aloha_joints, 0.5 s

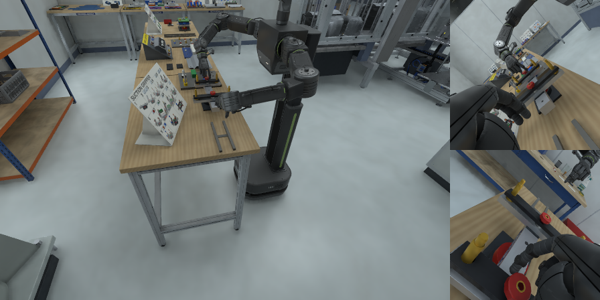R joints 96 57 -113 108 121 -46 -56, 445 -151 1013, -2 2 -100, 0 100 2, 10, tips -4 24 104, 28 55 105, 5 38 58, -9 35 52, -18 34 48. L joints 82 77 -91 82 147 -81 -95, 445 355 1070, -1 -34 -94, -1 94 -34, 52, tips 13 -7 105, 20 -71 106, 6 -72 105, -9 -34 55, -18 -33 50. Torso joints 806. Base. Camera 655 1177 1595, -19 -71 -67, -97 23 2
[1.423, 1.344, -1.583, 1.435, 2.566, -1.406, -1.650, 0.64, 0.013, -0.007, 0.105, 0.020, -0.071, 0.106, 0.006, -0.072, 0.105, -0.009, -0.034, 0.055, -0.018, -0.033, 0.050, 1.684, 0.987, -1.964, 1.892, 2.110, -0.811, -0.970, 0.12, -0.004, 0.024, 0.104, 0.028, 0.055, 0.105, 0.005, 0.038, 0.058, -0.009, 0.035, 0.052, -0.018, 0.034, 0.048, 0.806, 0.000, 0.000, 0.000]

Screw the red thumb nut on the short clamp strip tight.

[1.423, 1.344, -1.583, 1.436, 2.566, -1.406, -1.650, 0.65, 0.013, -0.007, 0.105, 0.020, -0.072, 0.106, 0.006, -0.072, 0.105, -0.009, -0.034, 0.056, -0.017, -0.033, 0.050, 1.683, 0.987, -1.964, 1.892, 2.110, -0.811, -0.971, 0.00, 0.008, 0.031, 0.103, 0.020, 0.046, 0.102, 0.005, 0.038, 0.057, -0.009, 0.035, 0.052, -0.018, 0.034, 0.047, 0.806, 0.000, 0.000, 0.000]
